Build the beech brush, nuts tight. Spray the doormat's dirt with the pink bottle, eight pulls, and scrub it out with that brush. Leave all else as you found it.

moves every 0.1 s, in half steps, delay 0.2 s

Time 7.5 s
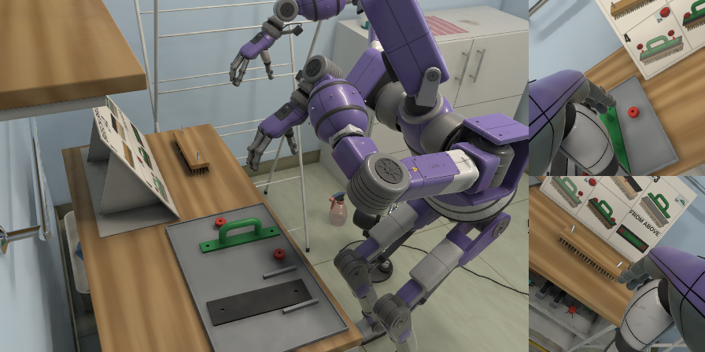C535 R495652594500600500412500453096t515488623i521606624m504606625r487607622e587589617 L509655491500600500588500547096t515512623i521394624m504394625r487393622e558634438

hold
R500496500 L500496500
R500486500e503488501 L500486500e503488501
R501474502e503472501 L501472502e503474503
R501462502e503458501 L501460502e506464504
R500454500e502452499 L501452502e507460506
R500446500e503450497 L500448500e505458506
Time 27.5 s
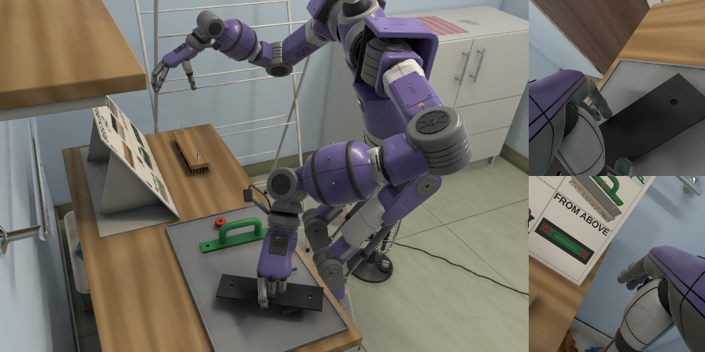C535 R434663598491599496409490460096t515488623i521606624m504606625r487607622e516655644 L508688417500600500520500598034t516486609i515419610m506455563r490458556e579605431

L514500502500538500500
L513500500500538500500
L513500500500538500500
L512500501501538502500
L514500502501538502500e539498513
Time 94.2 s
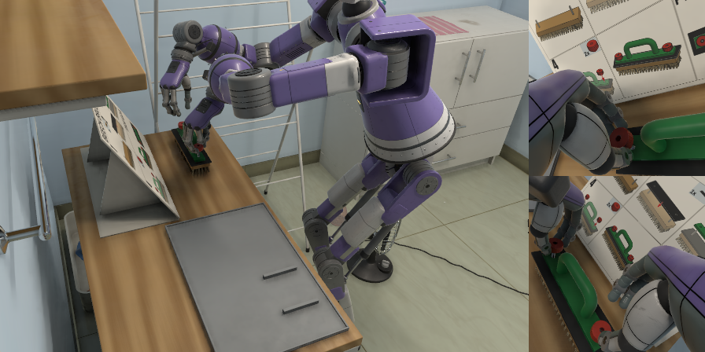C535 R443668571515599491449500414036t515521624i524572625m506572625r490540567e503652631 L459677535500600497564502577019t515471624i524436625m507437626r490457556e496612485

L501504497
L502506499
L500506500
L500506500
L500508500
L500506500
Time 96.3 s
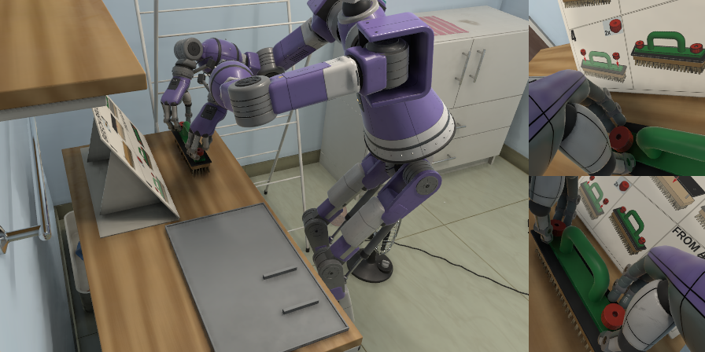C535 R443681571515598491449500414036t515521624i524572625m506572625r490540567e507656631 L460681535488599504535501594035t515478624i524427625m507427625r490459562e497619488

hold
L500500500500498500500r500500501
hold
hold
Rt500502500i500498500m500498500 L498500501500502500500t500497500i500502500m500502500
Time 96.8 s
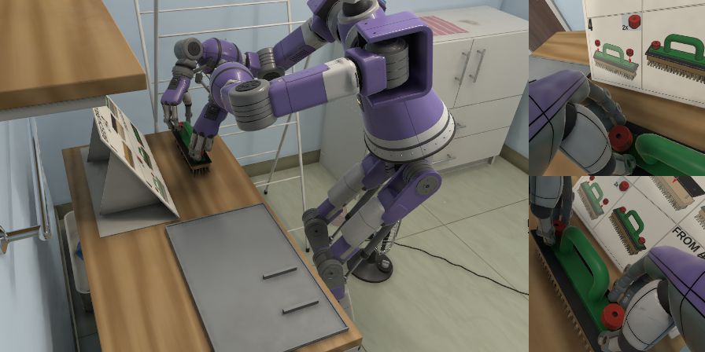C535 R443680571515599491449500414036t515521624i524572625m506572625r490540567e507656631 L460681535483598504525500597035t515478624i524428625m507428625r490460565e497620489

R500500500500502500500t500508500i500492500m500492500 Lt500495500i500508500m500508500
R500500500500504500500t500501500i500500501m500499500r500500499 L500500500500504500500i500507500m500510500
R502500499500510500500t500506499i500498499m500498499r500500498 L500500500500510500500t500496500m500505500
R503502503502542499500t500502500i500497500m500497500r500500499 L500500500502542499500t500496500i499499500m500499500e505478467
R507502506502578499500i500495500 L501500502500578500500
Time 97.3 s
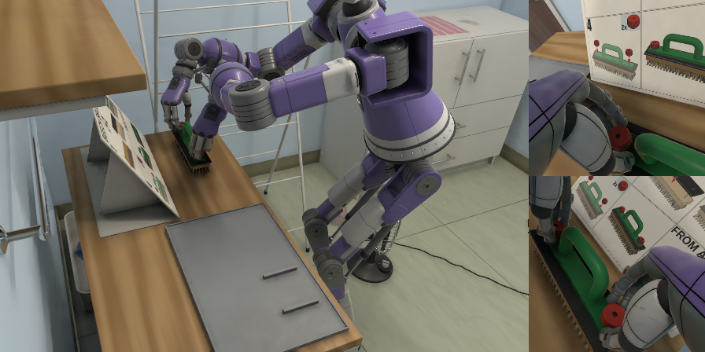C535 R443680571514599491448500415029t515525624i524568626m506568625r490540566e508656631 L460681535483598504527500596024t515474624i524434625m507435625r490460566e497620488

R508500503500598500500t500497501r500500501e556546487 L502500499500598500500t499500500i499500500m500501500e523458421
R506500499498602501500t500499500i499500500m500499500 L502500495500602500500t500496499i500504499m499505499r500500499
R505500496500602500500t500506499i499498499m500498499r500500499 L499500494502602499500t500491498i500507499m499507498r500500497e540458411
R503500497500602500500t501513497i499496498m500495498r500500497 L498500496502602499500t501487496i499508498m499507497
R501500497500602500500t501514496i500495498 L495498498502602499500m500504498r500500497e543460431
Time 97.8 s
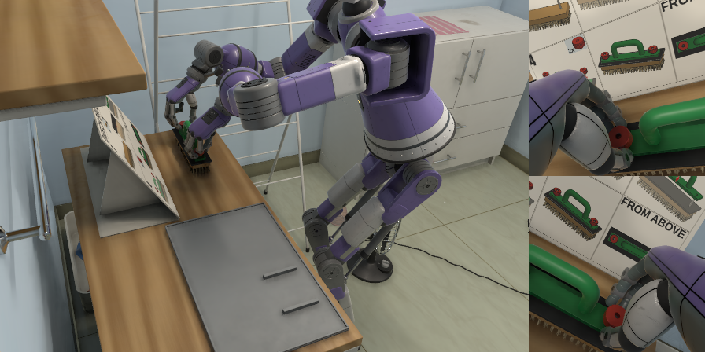C535 R444681572505598483404500473025t515526624i523565625m506566625r490540566e519666626 L460681535491599514585500553021t515471624i524434625m506436625r490460565e503610469

R499500498502596499500t501508498i500498499m500495498e492506431 L495498498500596500500t501490497m500504499
R499500498503562501500t500501500i500501501m500498500r500500501 L495498498501562502500t500497499i500502499m500501500r500500501
R497500499503526501500t500497501i500503501m499500500r500500502 L496498500503526501500t500501500i501500500m500499500
Rt500496501i500504501m500501500e493498499 Lt500502500i500499500m500498500
R500500500502492499500t500496500i500504500m500502499 L500498500500492500500t500502500i500498500m500497500
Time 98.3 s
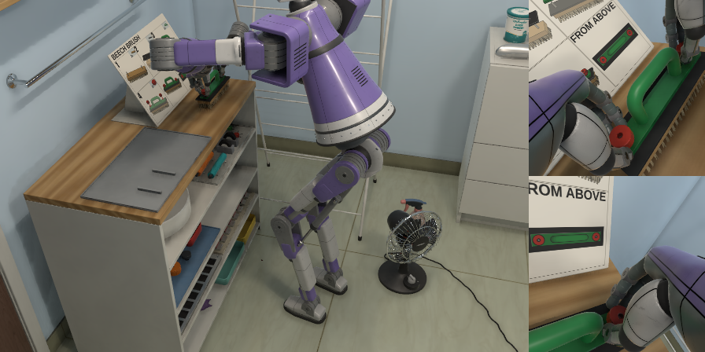C536 R447752776483598493463500593020t515529624i523562624m506567626r490540564e531740755 L435752737513599510561500421020t516471624i524434625m506437625r490460563e422674647

R502502501501456498500t500496500i500504500m500502500 L503500497500456500500t500502500i500497500m500497500
R503500499500418500500t500496500i500504500m500504500 L506500496500420500500t500505500i500495500m500493500e505534544
R504500502500398500500i500505500m500504500 L507500499500398500500r500500501
R500498504498396499500t500498500r500500501 L506498502500396500500m500495501r500500502e518536590
R498500506498396499500i501503501 L504502502500396500500t500502500
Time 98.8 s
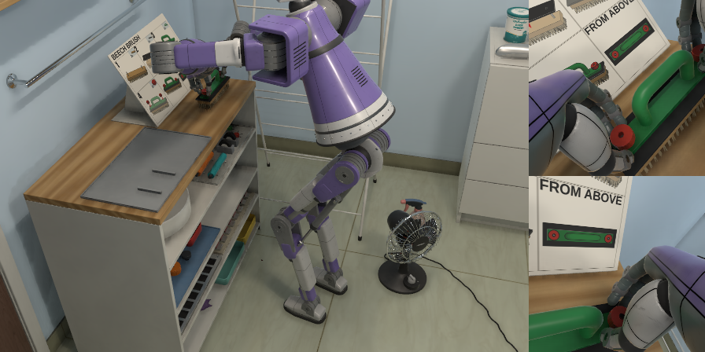C536 R447752775487599490438500578030t515524624i523568625m506569625r490540565e537739761 L436752737511598514581500441027t515474624i524430625m506433624r490460564e423678650

R496498505497396501500t500499500 L503500503499394502500e532540597
R495498502497394501500 L501502503497394501500
R492496503497402503500t500503500i500497500m500497500 L499500502497402501500t500498500i500502500m501503500
R493496501498436504500t500505500i500494500m500492500 L499502497497436501500t500493500i500505500m501505500e526524546
Rt501500500i500494500m500495500 L501500498499476502500m500505500
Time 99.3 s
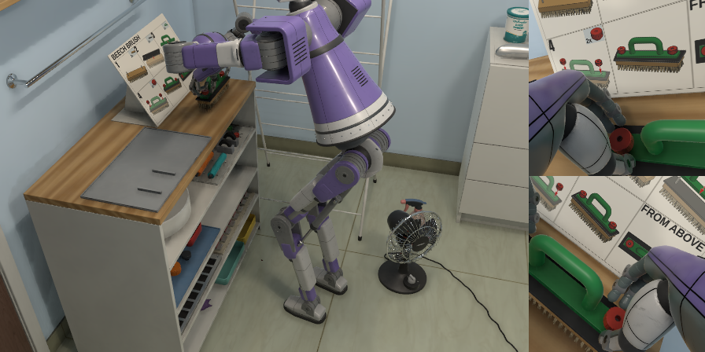C536 R447752776503599483401501488035t515522624i524572626m506572625r490540566e538726779 L436752738494598516592499538035t515478624i524428625m506428625r490460566e431691676

R501500498500498500500t500498500i500494500m500495500 Lt500502500i500505500m500505500
R500500500500510500500t500501500i500498500m500499500 L500500500500510500500i500505500m500505500
R504500502500544500500t500508499i499497499m500498499r500500499 L500500500500544500500t500501500i500502500m500502500
R506500501500580500500t500505500i500498500m500497500r500500501e542536474 L502500501500580500500t500494499m500501499e469468445
R509500495500598500500t500504500i500498500m501500500 L503500499500598500500t500488498i499502499m500502498r500500497
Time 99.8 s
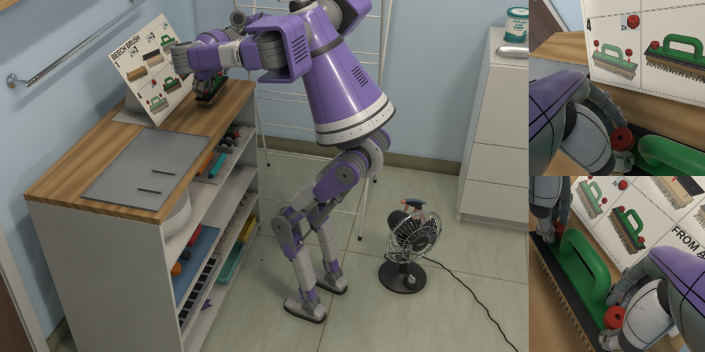C536 R447752776504599484403500475026t515524624i524564626m506565625r490540566e538726779 L435752738491598515587500550026t515477624i524435625m506436625r490460566e431690676

R505500493500602500500t501501500i500499500m500499500r500500501 L500500496500602500500t501485497i499505498m500505498e467458416
R502500496500604500500t501507498i499497498m500496498r500500498 L497500497500604500500i499506498r500500497
R500500496500604500500t502512497i499495498m499493497r500500497 L496500498501604498500i499508498m500505499r500500497e479458408
R497500497502606501500i499495498m499492497r500500497 L494500499501604498500t500490497i499509498m499505498
R496500498503596499500t501508498i500498500m500494498 L493498501501596498500t499492498i499507499m500504499
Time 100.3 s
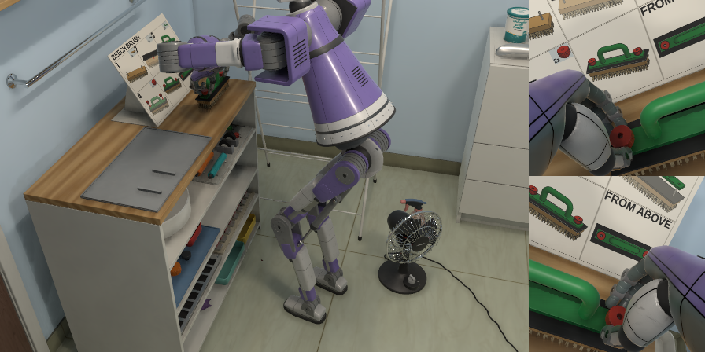C536 R448752775492598485414501551021t515528624i523562625m507566626r490540566e542735770 L436752737504599516597501474019t516470623i523434625m506437624r490460563e424682660

R497500501501564498500t500501499i500501500m500498499r500500501 L492498503501564498500t500497499i500502499m500501499r500500501e497472466
R497500501501526498500t499498500i500502500m501501500r500500502 L495500502503524499500t500501500i500499500m501499500r500500502
Rt500497500i500503500m500502500 Lt500501500i500498500m500498500
R502500501501492498500t500497500i500504500m500503500 L502500501500492500500t500501500i500498500m500497500
R503500499500456500500t500497500i500504500m500503500 L504500500498456499500t500502500i500497500m500497500
